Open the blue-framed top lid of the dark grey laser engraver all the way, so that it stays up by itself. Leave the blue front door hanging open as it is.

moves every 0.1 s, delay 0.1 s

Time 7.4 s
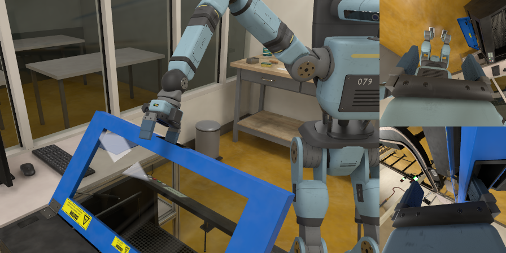C523 R477601458474580445555558559094e529503550 L682536441500600500400500497094e767511488

R470477469504500495500
R471480470504500495500
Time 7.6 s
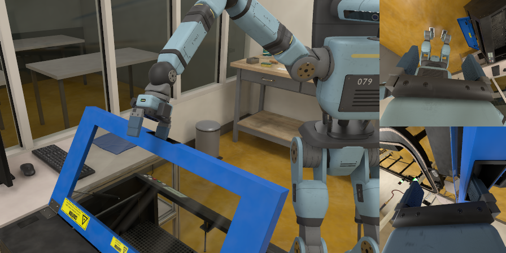C523 R469593449479584450558552563094e527506546 L681536441500600500400500497094e767511488

R474484473504500496500
R478488477503500497500
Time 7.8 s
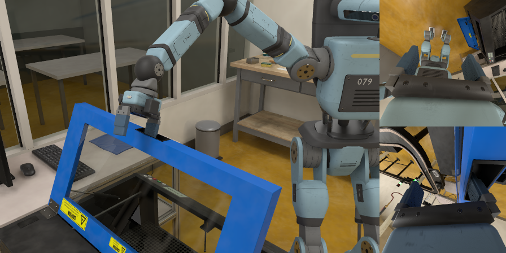C523 R462589442482587453560547564094e525512540 L681536441500600500400500497094e767511488

R483492483502500498500
R488495488502500498500
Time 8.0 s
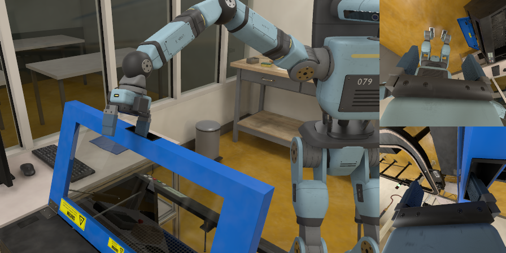C523 R457586437485588456562543566094e524518533 L681536441500600500400500497094e767511488

R494498494
R498499498
